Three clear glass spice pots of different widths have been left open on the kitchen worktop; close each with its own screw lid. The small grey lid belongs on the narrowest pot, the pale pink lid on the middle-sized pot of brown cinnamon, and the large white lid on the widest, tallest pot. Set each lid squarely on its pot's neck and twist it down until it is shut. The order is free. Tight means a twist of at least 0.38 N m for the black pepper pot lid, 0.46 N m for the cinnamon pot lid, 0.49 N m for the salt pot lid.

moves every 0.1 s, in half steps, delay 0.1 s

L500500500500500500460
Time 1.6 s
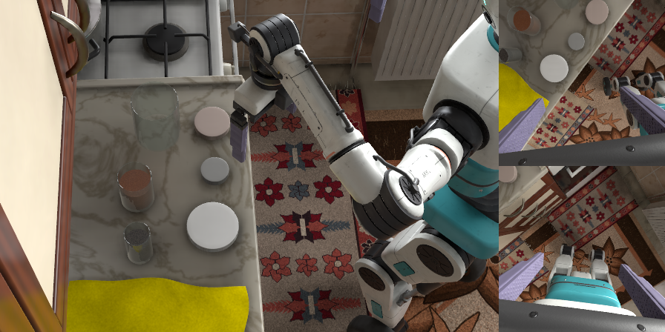C561 R584808518500600499567501574128e631770569 L519815444500600500566500575128e561771387

R489508495501494506500e504498502 L496512504500490500460
R473522489502488516500e510494503 L489530509500472500460
R452540480503478528500e509500509 L481550516500450500500
R435556472504470540500e500516520 L474568521500432500471
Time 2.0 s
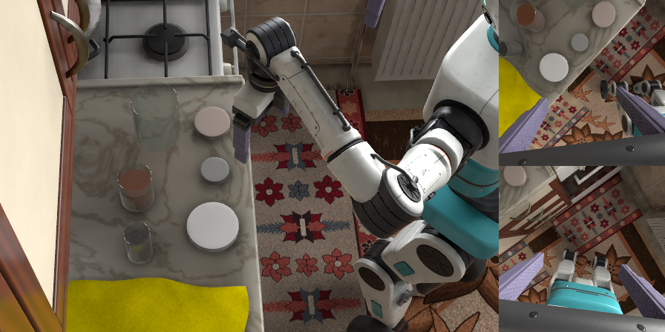C561 R578813515488599500558507581128e632770569 L517822446500600500549500587094e561770388

R427564467502466546500e494530525 L468582527500422500500
R424564463502462546500e485546530 L463592532500420502500
R424560463502462546500e481554528 L463596534500420502500
R424558461503464548500 L463598532502420502500
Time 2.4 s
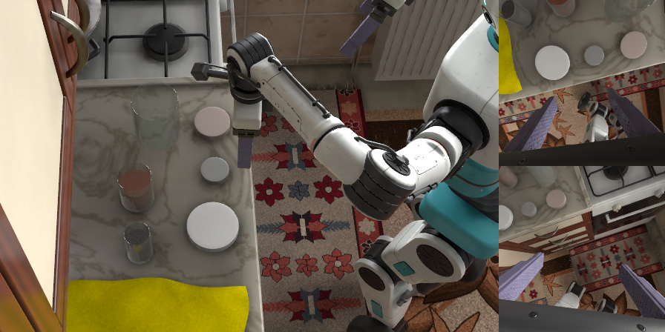C561 R564825508460591496533519592128e630776573 L510839452500600499497501600086e558767393

R426558461503464548500 L463596530502418502500e457510536
R428558461503462548500 L463594530502418502500e451516539
R428558461503462548500 L465590530502424502500
R432556458501462548500 L468582527502432502500e458518540
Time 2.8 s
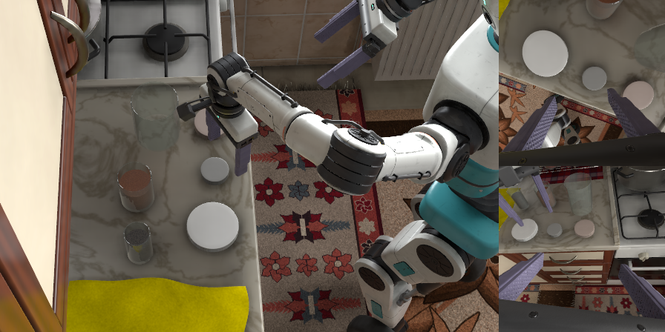C561 R545840499430569480493522597128e625792579 L501863459501600499434501575086e546768406

R444548461502468542500 L474566521502444502500e462526526
R459536470501476532500 L479550514502460502500
R476522480500486520500 L489530509502478502500
hold
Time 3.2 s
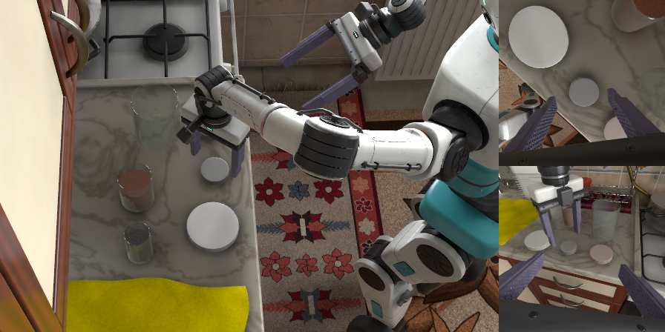C561 R536849492421551466470516594128e622807582 L497875462501600500413501550086e540772412

hold
R500500502500500500500 L500498498500500500500
hold
hold
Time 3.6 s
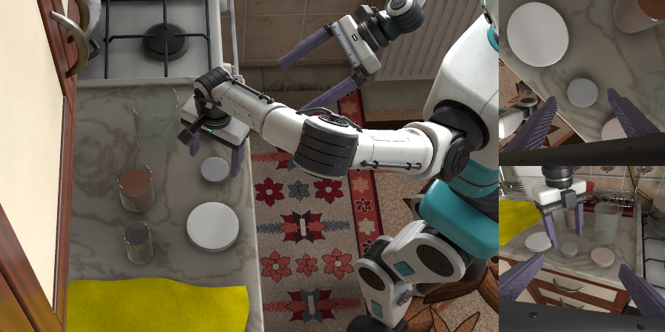C561 R536849492421550466470516594128e622807582 L497875462500600500413500549086e540772412

L500500500
L500506500
L500524502
L498542502
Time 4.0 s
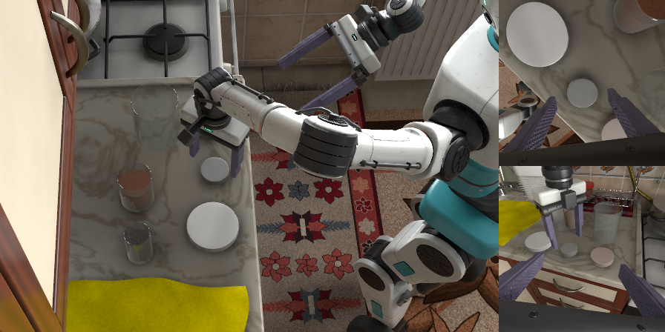C561 R536849492421551466470516594128e622807582 L497876462500600500413500549086e540772412

L498542502
L500532500
R500500498 L502522500
L500514500500500502460
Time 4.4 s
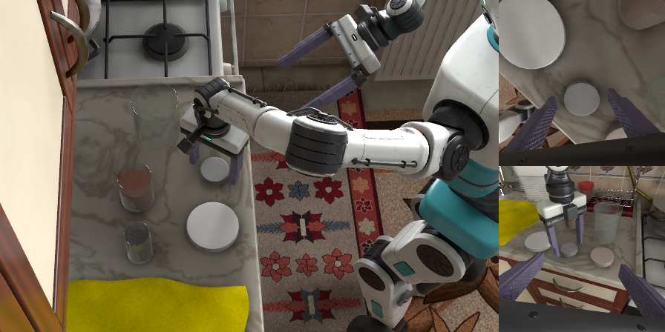C561 R536849492421551466470516594128e622807582 L497884462501600500413501549086e536775414

L500508500500500500460
L500506500500500500460
L500504500500500500460
L500500500500500500460
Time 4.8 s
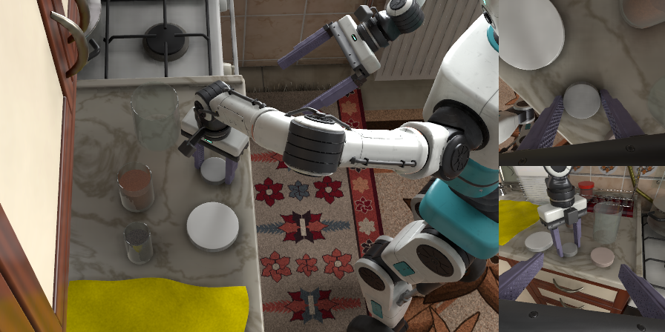C561 R535849492421551466470516594128e622807582 L497886462500600500413500549059e536776414

L500500500500500500490
L500500500500500500490
L500500500500500500490
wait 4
R498502498500498502500 L498478498
R496506496500496504500 L495456494496498502500
R491510493501494508500 L487438485494496503500
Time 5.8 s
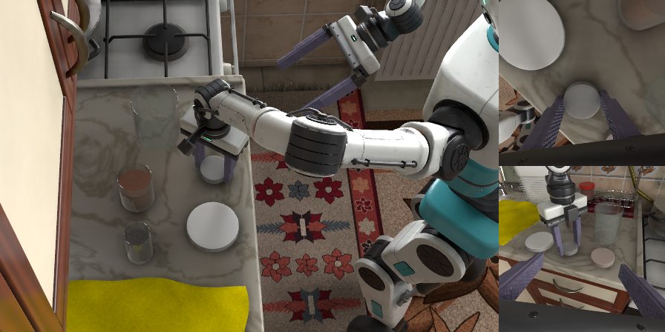C561 R535849491421549465468515594128e622808582 L496881462499600499413500549059e537774413

R487512491501492510500 L475426472492496503500
R485514487501492510500 L461426451492498503500
R485516485501490512500 L450436437490496503500e517486486
R485516487501490512500 L443448431490496505500e509492493
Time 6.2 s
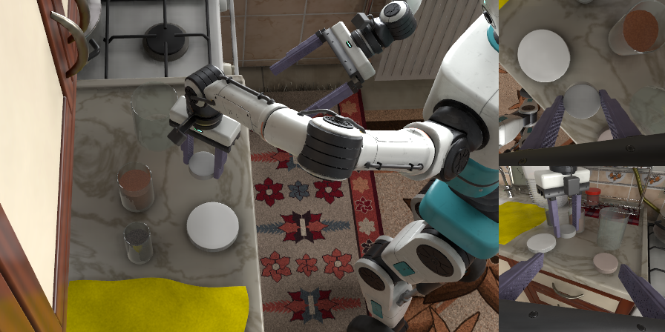C561 R532852489419544461462512592128e621813582 L490867454497600494412500547059e541771410

R485514489499492512500 L439458427490496505500e504500496
R485514489499490512500 L434466424490496505500
R483514490501490512500e502546498 L432472422490496505500
R483514490501492512500e501554494 L434482424490498505500
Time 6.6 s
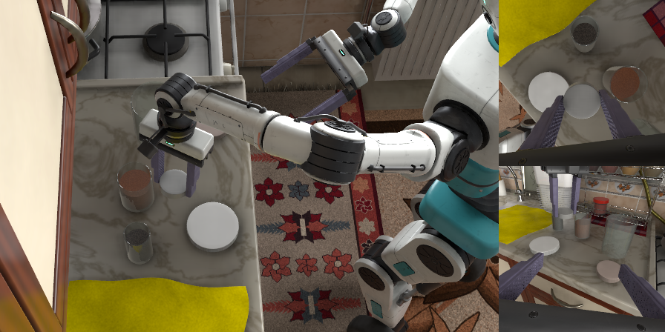C561 R529855487419537454454508588128e621821582 L476858437495599488410500544059e542771408

R485514487501492512500e504550496 L441490429490498505500
R487512489501492512500e508556495 L452500440492498505500
R489512493501492510500e511562493 L463508453494498505500
R490510497501494508500e509548493 L477516468
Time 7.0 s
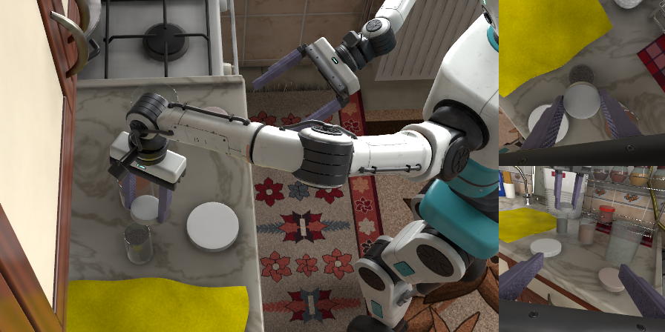C561 R525858484419530450448503585128e622833580 L464856423492598482409500543059e539775409

R492506497499496506500e508532495 L488520481
R496504496498498504500e506522497 L493518487
R498502498500498502500e504518496 L495514490498500500500
Re502510498
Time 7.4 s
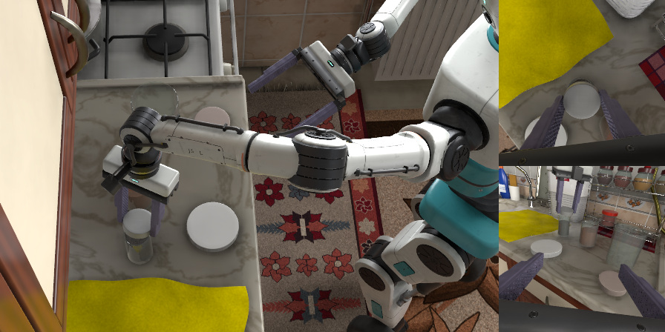C561 R524860483420527447445501584128e624841579 L461861418492598481409500542059e537778408

R500500500
hold
hold
L498504496
L497508492
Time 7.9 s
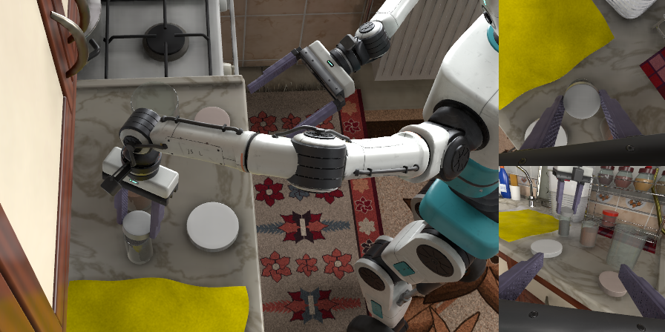C561 R524860483420527447445501584128e624842579 L461861418491598481409500542059e537778409

L497508492
L497506494
L498506496
L498506496
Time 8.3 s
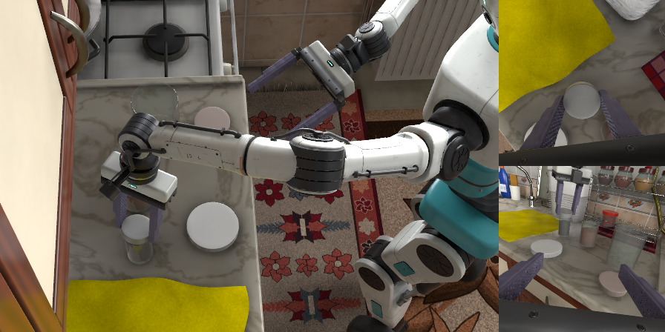C561 R524860483420527447445501584128e624842579 L460862416491598481409500542059e536779408

L498506496
L498506496502500500500
L500506496512500495500
L500504498523500490500
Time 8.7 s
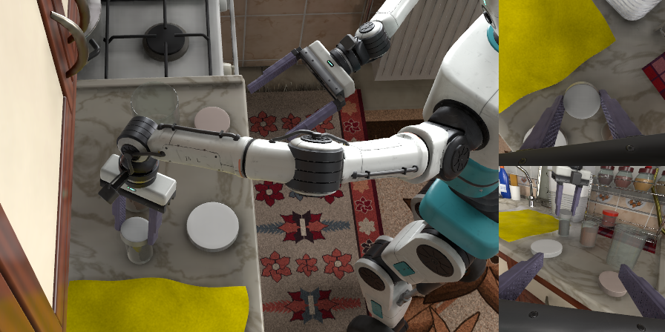C561 R524860483420527447445501584128e624842579 L460864416492598481409500542059e536780408

L500504498525500490500
L500504500521500490500
hold
L500502500
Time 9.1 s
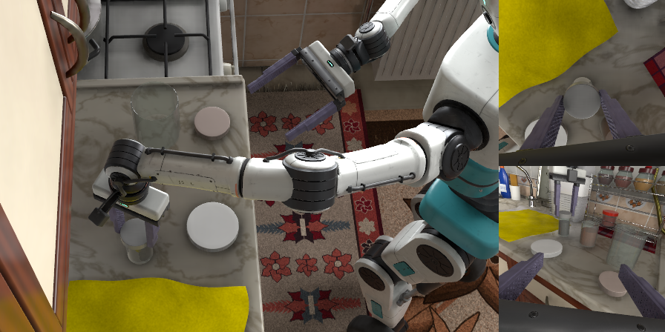C561 R524860483420527447445501584128e624842579 L460864416499600499409500542059e534787404

L500500500500500500500
hold
hold
L500506500
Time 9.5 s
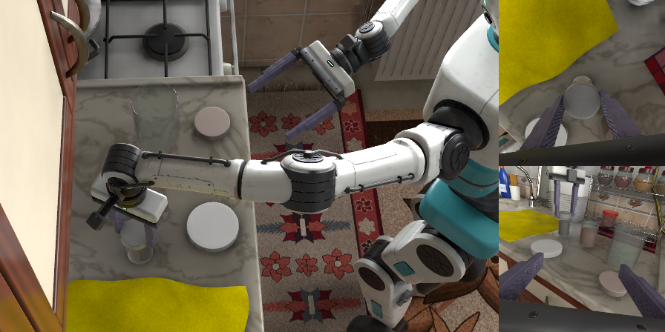C561 R524860483420527447445501584128e624842579 L460865416500600500409500542059e534788404

L502512500500504500500
L502514500500524500500
L500512500500548500500
L500514500500576500500
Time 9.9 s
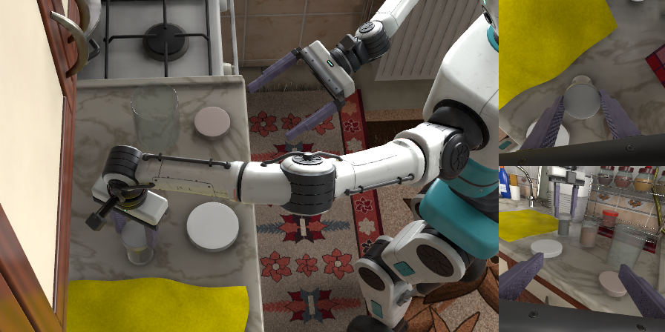C561 R524860483420527447445501584128e624842579 L460866415500600500413500549059e534788404

L500518498500598500500
L500518498500606500500e499512490
L500518498500608498500
L500518498500610498500
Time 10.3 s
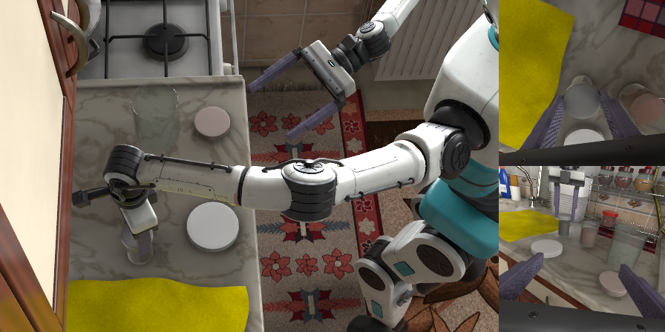C561 R524859483420527447445501584128e624842579 L460866416500600500474500596059e533791402

L500516498500610500500
L500516496500610500500
L500516496500610498500
L500516496500610500500
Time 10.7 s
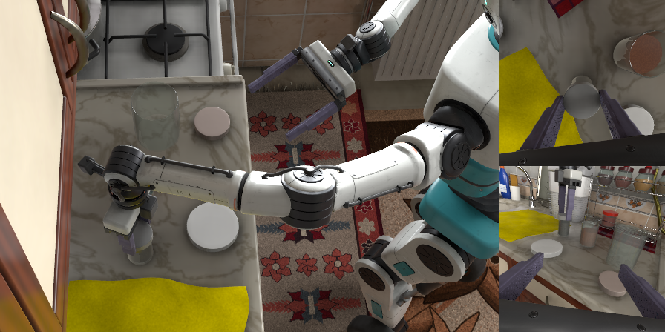C561 R524860483420527447445501584128e624842579 L460866416500600500554500584059e533794400

L500516496500608500500
L499516494498608500500
L500514496498608500500
L497514494500602500500
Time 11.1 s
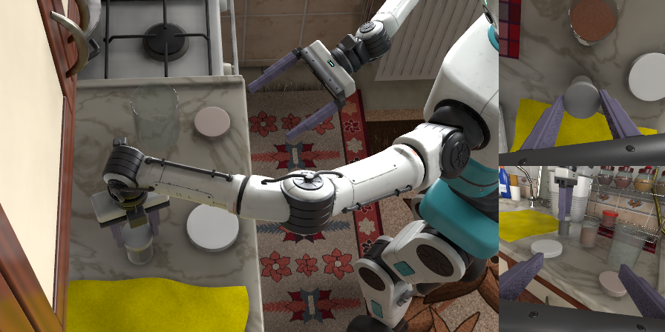C561 R524860483420527447445501584128e624842579 L460867416499600500596501526059e533795399

L497514494500588500500
L498514496498554500500
hold
L498514496500504500500
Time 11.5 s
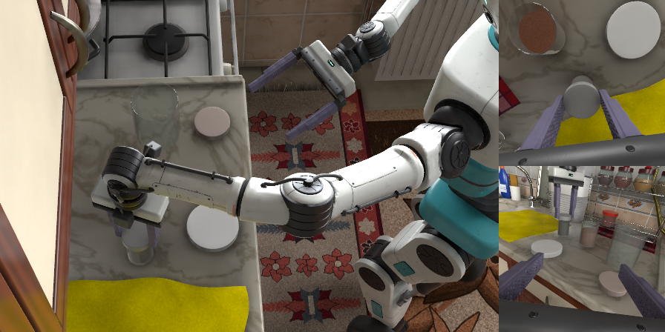C561 R524859483420527447445501584128e624842579 L460867416500600500594500466059e533797399

hold
hold
R496502496 L498500496
R493502495e499510494 L498486496
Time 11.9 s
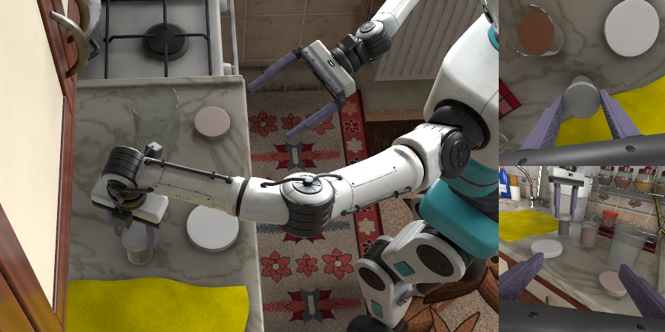C561 R524860483420527447445501584128e624842579 L460867416500600500593500464059e533797399

R491502495e499516492 L500472500
R494502497e497514490 L504462504e504482504
R491504495e497512488 L513460507e510480497
R487504491e494514484 L523458514
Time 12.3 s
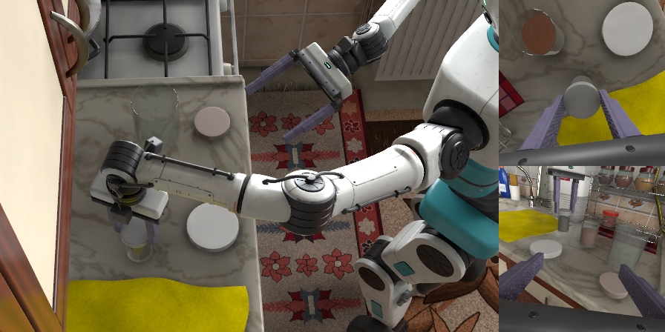C561 R522860482420527447445501583128e623844577 L460861416500600500593500464059e534795399

R483506488e492518481 L541466532
R479506486e490522475 L557476551
R474508484e489524471 L566486564
R474508482 L571494572
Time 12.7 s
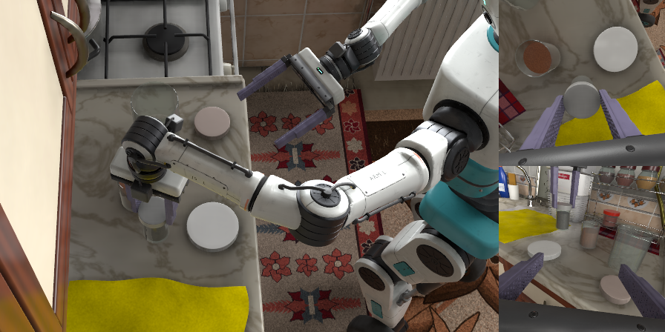C561 R518862479420527447445501583128e621848573 L470854425499600500593501464059e538793393

R474510482 L572500576
R474508484500500500464 L568502578
R474508482 L566502580
R474508482 L562500584
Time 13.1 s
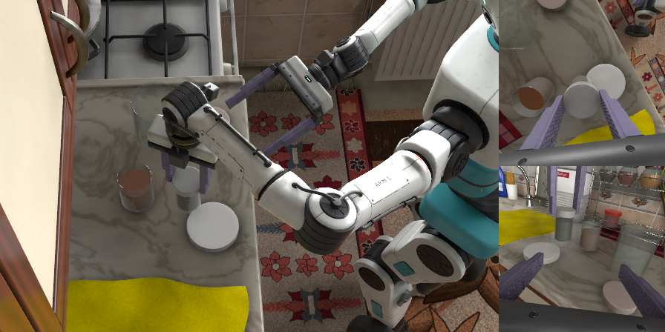C561 R512863475420527447445501583128e618849567 L486854442499600499593501464059e541793390

R474508482 L562500584
R474508484 L562500584
R476506484 L556498579
R479506486 L549498570
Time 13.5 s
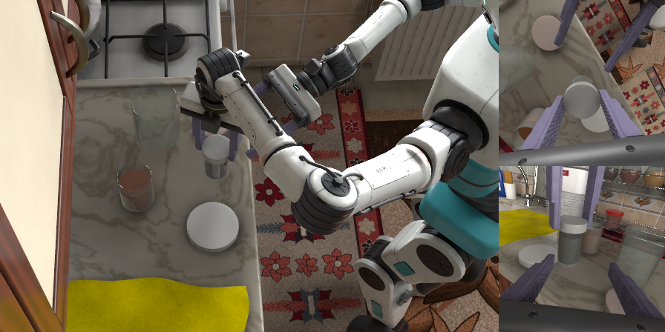C561 R506865471420527447445501583092e614848561 L499854460499600499593501464059e540786395

R483506490 L538500557
R487506491 L528502544
L519500530
R498500498500500500460 L512498519
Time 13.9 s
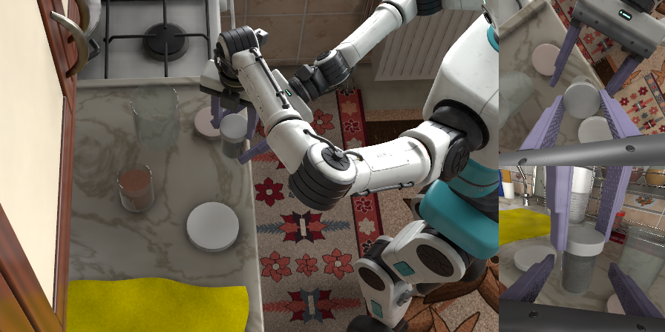C561 R502867469420527447445501583092e611847556 L507854472500600500593500464059e539779404

R498500498500500500460 L507500509
R496502496500500500460 L504500504
R496502498
R498500500500500500460 L500498502
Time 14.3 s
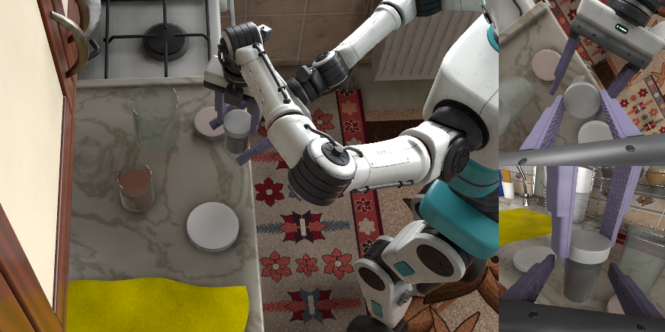C561 R501867468420527447445501583079e611847556 L508854473500600500593500464059e539779404

R500500502500500500460
R500500502500500500460
R500500502500502500460
R500500502500502500490
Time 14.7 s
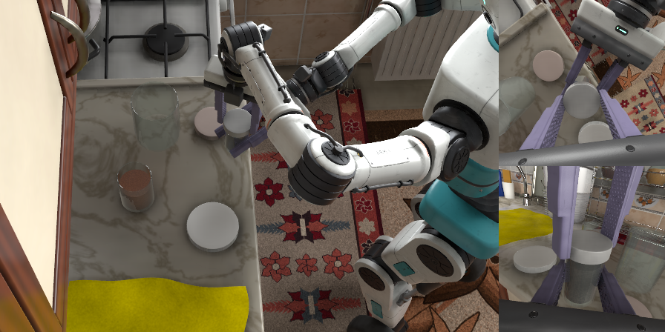C561 R501867469420527447445501583046e611847556 L508854473500600500593500464059e539778404

R500500502500500500490
R500500502500500500490
hold
L500500498498502500500
L500500498498518500500
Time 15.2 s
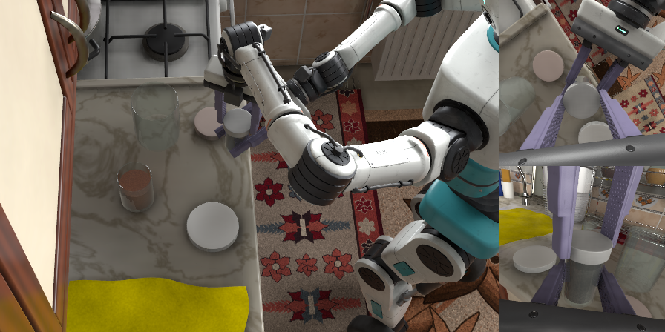C561 R501867469420527447445501584046e611847556 L508854473500600501593500464059e539779404

L500500498498536500500
L500498498500544500500
L502498498500542500500
L502498498498528500500
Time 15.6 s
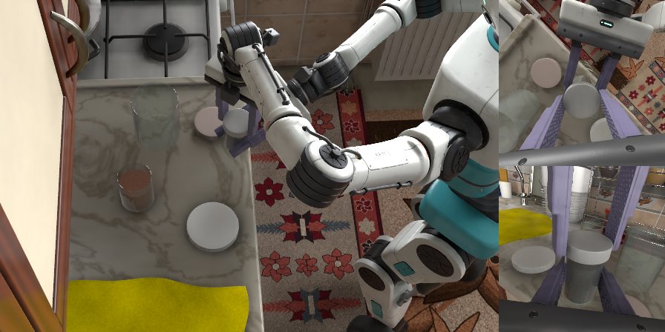C561 R501867469419527448446501584046e611848555 L508854473500600501582501443059e538780404

hold
hold
R502502500500496500540
R502502500500496500540
R502502500500496500540
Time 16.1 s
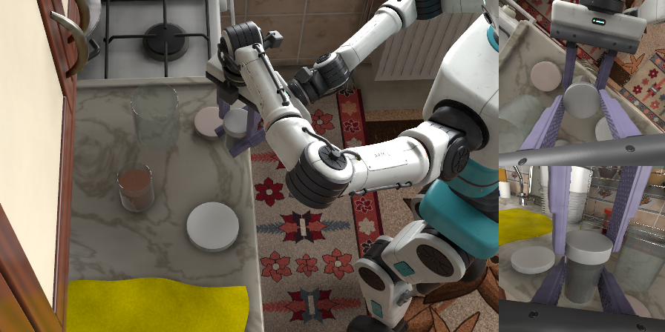C561 R501867469419527449447500585052e611849555 L508854473500600500578500437059e538780404

R502500500500496500540
hold
L500500502
hold
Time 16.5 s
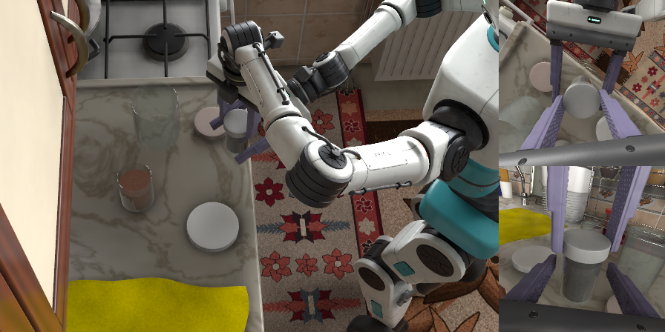C561 R501867469419527447446500584091e611847556 L508854473500600500577500436059e538780404

hold
R502500500498498500536 L498498496
R506498503 L488498481500496500500
R513496507500500500500 L474500462500492500500
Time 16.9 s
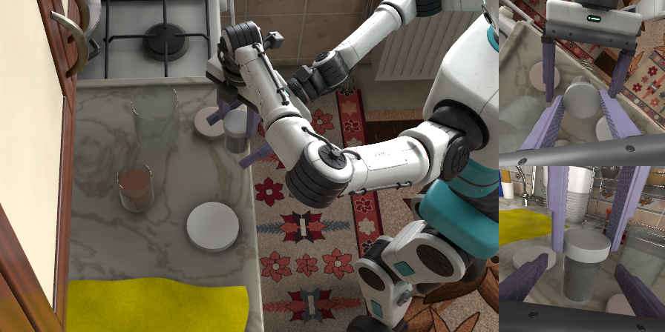C561 R502867469420527447445501583124e611847556 L508854472500600500577500436059e538780404

R521492510 L460500444500488500500
R527492513 L449500431500484500500
R528492517 L442500421500482500500
R528490519 L440500415498482500500
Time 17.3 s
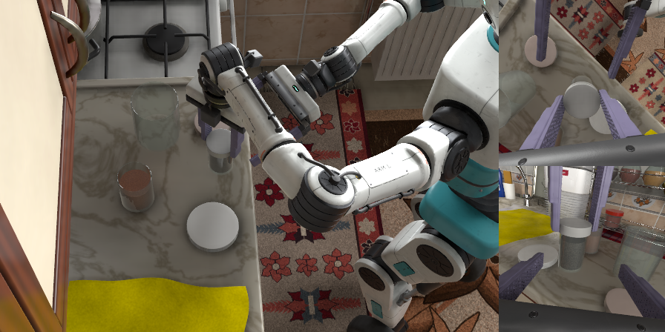C561 R507865473420527447445501584128e615849562 L497854457500600501584500446059e539788394

R528490523 L435500414498482500500
R523490528500504500500 L434500416498482502500
R510490541500508500500 L434498418498482502500
R501492552500512500500 L432498418498482502500
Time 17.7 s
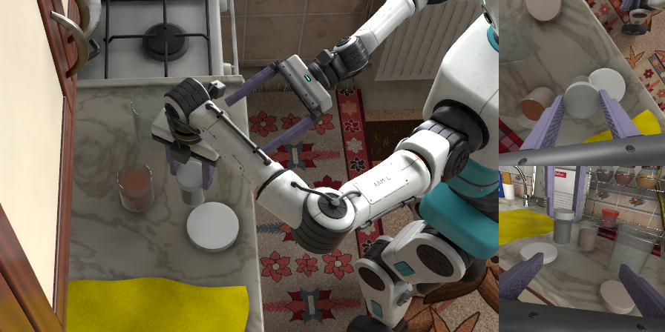C561 R512863479418527450448501585128e619850568 L482854438500600501591500458059e540794390

R496492561500516500500 L430500418498482500500
R494492563500516500500 L428502420498482500500
R496492559500514502500 L429510432498484502500
R497494551500512500500 L435520448498484504500
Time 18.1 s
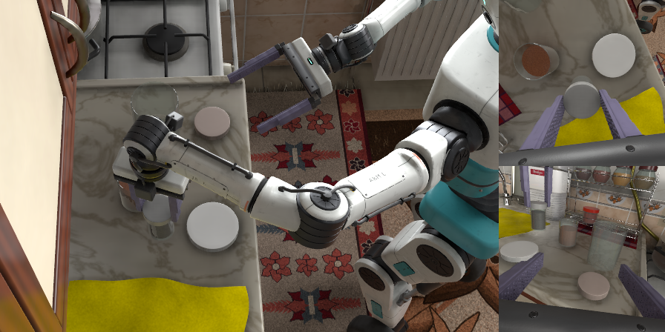C561 R511861491413527458457501590128e623851572 L469855422501600501595499470059e538794393

R498494540500510500500 L453530468498484502500
R499494532500508500500 L470536485498486502500
R500498524500506500500 L485534493498490502500
R498498520500504500500 L496530498500494502500
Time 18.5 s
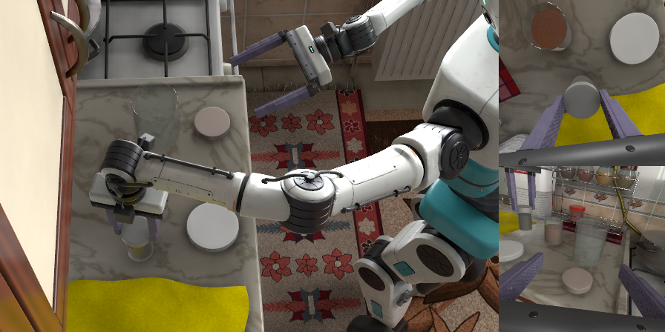C561 R511860500410527465464501593128e626852575 L460864416500600500598500481059e533795400

R499498514 L500522502
R501498508500502500500 L500512502500498500500
R500498502 L500506500
hold
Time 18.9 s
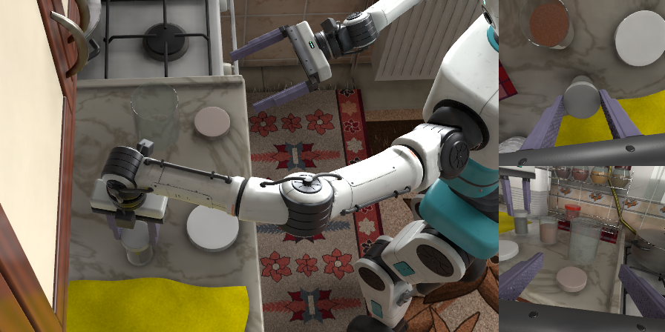C561 R511860503410527466465501594128e627852576 L460867416500600500599500483059e533796399

hold
hold
L500504500500500500521
hold
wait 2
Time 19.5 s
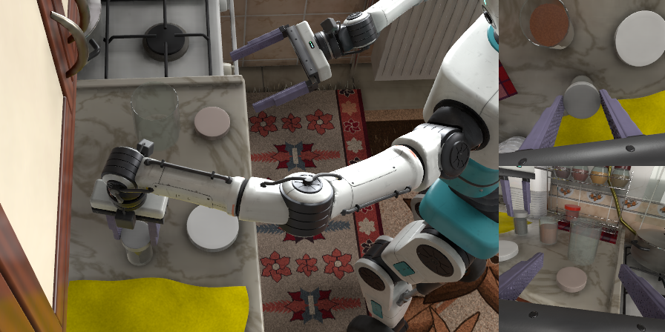C561 R511859503410527466465501594128e626852576 L460867416500600500599500483071e533796399

hold
hold
L500490500
L500474500
L500458502
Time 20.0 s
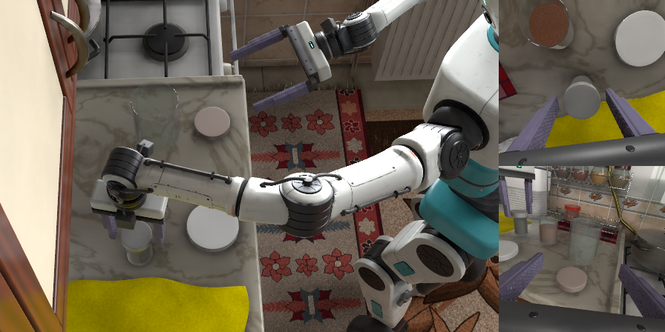C561 R511859502410527466465501594128e626852576 L460866416500600500599500483080e533795399

L500452502
L511456505500490500540
L531470513500468500540
L550484519500442500540
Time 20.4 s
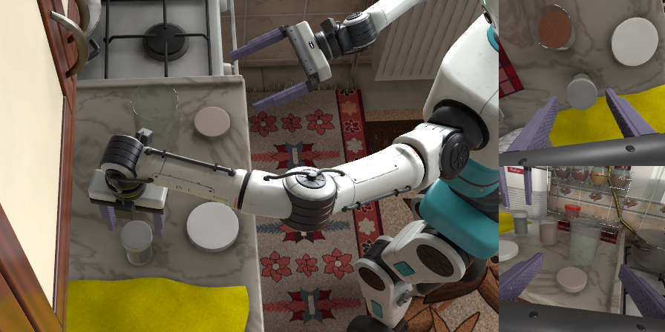C561 R511859503410527466465501594128e626852576 L461857417500600500599500486080e534793399

L560496522500420498540
L567504524500408498525
L569510524500404498500e526532455
L565516524500406498500e522540462
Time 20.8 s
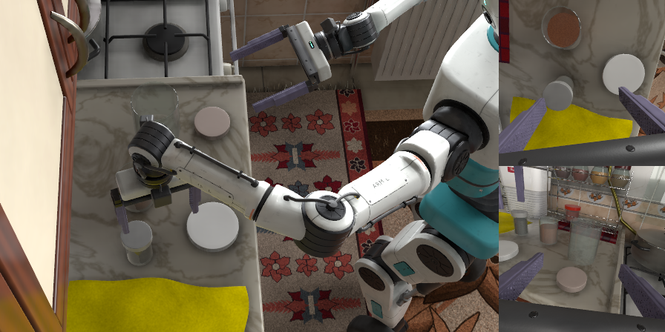C561 R511859503410527466465501594128e626852576 L473855421499600500591501542128e541796388

L558520523502414498500e515544470
L554522521502420498500e520508478
L554532519500416498500e527474483
L556542517500406498500e527472485
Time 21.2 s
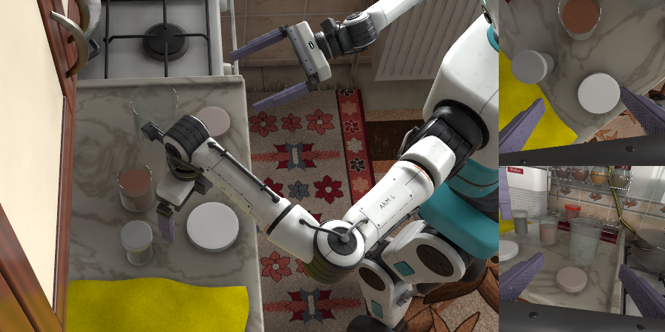C561 R511860502410527466465501594128e627852576 L486859426499600500545501589128e546802381

L546552516502406498500e521484488
L529554513502414498500
L515546507502432498500
L506536501502452500500
